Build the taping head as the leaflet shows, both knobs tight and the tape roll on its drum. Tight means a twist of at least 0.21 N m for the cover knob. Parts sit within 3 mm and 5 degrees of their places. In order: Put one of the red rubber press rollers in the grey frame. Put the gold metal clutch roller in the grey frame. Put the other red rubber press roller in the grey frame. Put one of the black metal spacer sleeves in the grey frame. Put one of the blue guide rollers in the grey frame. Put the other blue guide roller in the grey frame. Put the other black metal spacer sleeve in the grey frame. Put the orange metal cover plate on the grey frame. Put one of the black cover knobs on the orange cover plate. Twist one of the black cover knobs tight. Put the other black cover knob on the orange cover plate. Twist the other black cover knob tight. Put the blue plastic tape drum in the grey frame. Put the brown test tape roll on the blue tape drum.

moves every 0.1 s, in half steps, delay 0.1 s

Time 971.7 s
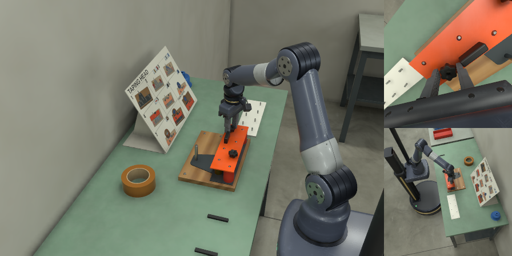C535 R539724565500600499451500413036e574621503

R501498498502394501500
R500500500500392500500
R500500500500392500500
R501500498503392500500
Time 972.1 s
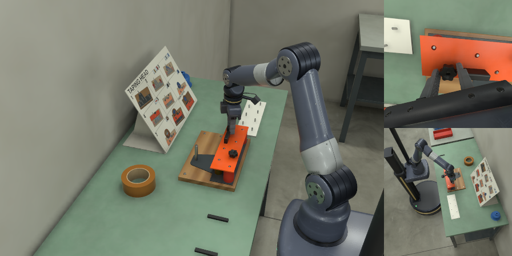C535 R538724565500600499529499404036e574621504

R503498500503394500500
R501498498500392500500
R500500500500396500500
R500498500502420501500
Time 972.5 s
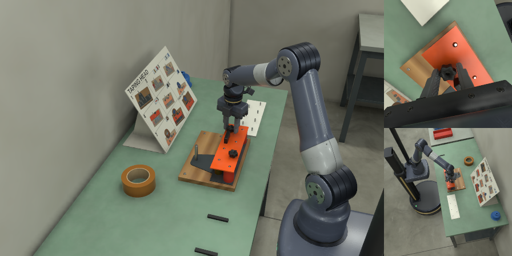C535 R539724565500600499589500455036e574621504

R501498498502460501500
hold
hold
hold
R500500500500500500464
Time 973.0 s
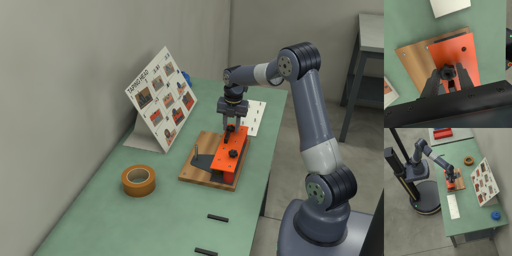C535 R539724565500600500596500471036e575621503

hold
hold
hold
R501498498500526500500
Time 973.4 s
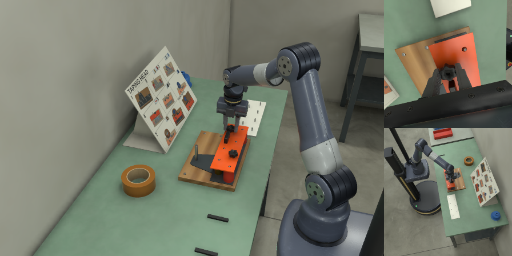C535 R538724565500600500595500469031e574621503

R501498498498568499500
R501498498498596499500
R501500498498606499500
R501500498497606500500
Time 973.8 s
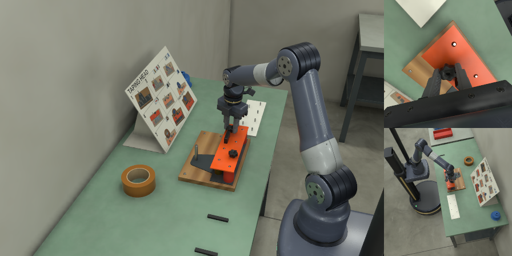C535 R538724565500600500561500420031e574621503

R501498498497608500500
R501498498497608500500
R501498498498608499500
R500498500497608500500
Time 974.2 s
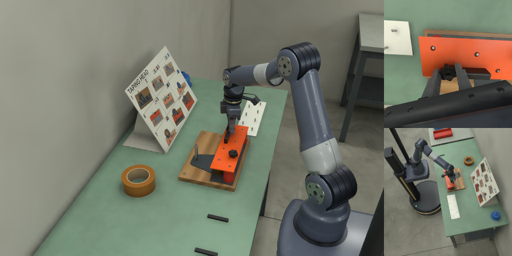C535 R539724565500600500484500401031e574621503

R500498500497608500500
R500500500497606500500
R500500500499606502500
R500500500499608502500
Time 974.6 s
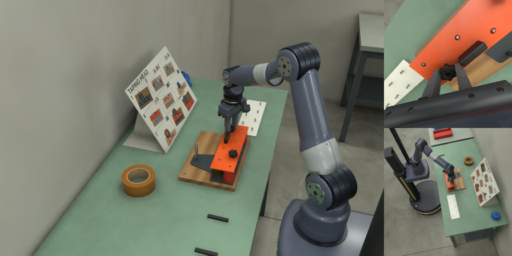C535 R538724565501600500418501443031e574621503

R500500500499606502500
R502500501499608502500
R502500501499606502500
R502500501499608502500
